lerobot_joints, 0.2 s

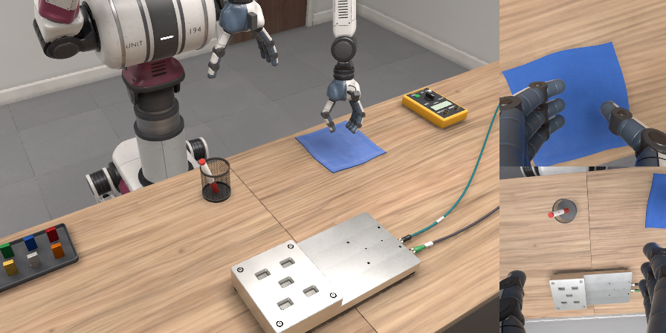R joints 156 -5 58 83 -26 -76 -29, 453 80 410, 0 0 -100, 0 100 0, 126, tips 0 -75 145, 23 74 147, 0 74 147, -23 74 147. L joints 155 37 -24 124 1 -3 26, 425 434 98, 24 -10 -97, -36 -93 1, 39, tips 0 29 145, 23 -28 147, 0 -28 147, -23 -28 147. Torso joints 178. Camera 1339 -414 920, -68 39 -62, 51 86 -1
{"right_j1.pos": 155.6, "right_j2.pos": -4.5, "right_j3.pos": 57.9, "right_j4.pos": 83.2, "right_j5.pos": -26.3, "right_j6.pos": -75.7, "right_j7.pos": -29.0, "right_grip.pos": 100, "right_thumb_x.pos": 0.0, "right_thumb_y.pos": -75.3, "right_thumb_z.pos": 145.1, "right_index_x.pos": 23.0, "right_index_y.pos": 73.6, "right_index_z.pos": 146.7, "right_middle_x.pos": 0.0, "right_middle_y.pos": 73.6, "right_middle_z.pos": 146.7, "right_ring_x.pos": -23.0, "right_ring_y.pos": 73.6, "right_ring_z.pos": 146.7, "left_j1.pos": 154.6, "left_j2.pos": 37.3, "left_j3.pos": -23.6, "left_j4.pos": 123.5, "left_j5.pos": 1.0, "left_j6.pos": -2.7, "left_j7.pos": 25.8, "left_grip.pos": 31, "left_thumb_x.pos": 0.0, "left_thumb_y.pos": 29.0, "left_thumb_z.pos": 145.0, "left_index_x.pos": 23.0, "left_index_y.pos": -27.9, "left_index_z.pos": 147.0, "left_middle_x.pos": 0.0, "left_middle_y.pos": -27.8, "left_middle_z.pos": 146.6, "left_ring_x.pos": -23.0, "left_ring_y.pos": -27.5, "left_ring_z.pos": 147.1, "t1.pos": 177.6}

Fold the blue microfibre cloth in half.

{"right_j1.pos": 155.5, "right_j2.pos": -4.6, "right_j3.pos": 57.9, "right_j4.pos": 83.1, "right_j5.pos": -26.3, "right_j6.pos": -75.8, "right_j7.pos": -29.0, "right_grip.pos": 100, "right_thumb_x.pos": 0.0, "right_thumb_y.pos": -75.3, "right_thumb_z.pos": 145.1, "right_index_x.pos": 23.0, "right_index_y.pos": 73.6, "right_index_z.pos": 146.8, "right_middle_x.pos": 0.0, "right_middle_y.pos": 73.6, "right_middle_z.pos": 146.8, "right_ring_x.pos": -23.0, "right_ring_y.pos": 73.6, "right_ring_z.pos": 146.8, "left_j1.pos": 150.0, "left_j2.pos": 33.1, "left_j3.pos": -25.6, "left_j4.pos": 119.1, "left_j5.pos": 5.1, "left_j6.pos": -6.2, "left_j7.pos": 30.1, "left_grip.pos": 32, "left_thumb_x.pos": 0.0, "left_thumb_y.pos": 29.5, "left_thumb_z.pos": 145.1, "left_index_x.pos": 23.0, "left_index_y.pos": -27.9, "left_index_z.pos": 147.0, "left_middle_x.pos": 0.0, "left_middle_y.pos": -27.7, "left_middle_z.pos": 146.9, "left_ring_x.pos": -23.0, "left_ring_y.pos": -27.5, "left_ring_z.pos": 147.1, "t1.pos": 177.5}
